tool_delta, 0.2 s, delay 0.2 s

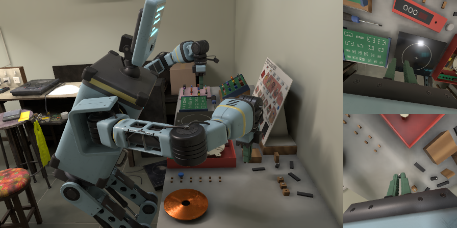R 239 582 897, 0 100 -1, 58 1 81, 8. L 128 478 1473, -1 100 0, -9 0 -100, 21. Base. Camera 673, -3 39 92, 100 7 0

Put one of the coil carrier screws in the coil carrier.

R578511499499501439492 L500500500 B500500500
